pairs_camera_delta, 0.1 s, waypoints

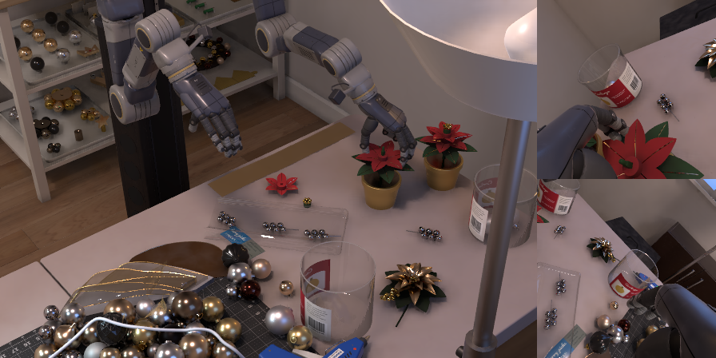R -109 -86 1724, 3 80 60, 78 36 -51, 96, tips 15 -12 123, 21 106 124, 4 106 125, -13 107 122, -28 104 102. L 256 -53 1899, 1 84 55, -91 -21 35, 70, tips 15 -6 124, 23 -91 126, 6 -91 125, -10 -43 56, -22 -42 51. Base. Camera 1234, -3 -80 -60

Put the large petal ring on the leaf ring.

R: position x=-1 y=+0 z=+0 rotation rx=-0.1 ry=+0.0 rz=+0.0 | L: position x=+0 y=+2 z=+2 grip=-15 thumb thumb_x=+1 thumb_y=-12 thumb_z=+0 index index_x=+0 index_y=+7 index_z=+0 middle middle_x=-1 middle_y=+5 middle_z=+0 ring ring_x=+0 ring_y=+1 ring_z=+1 little little_x=+0 little_y=+0 little_z=+0 | base forward=+0 left=+0 turn_left=+0.0
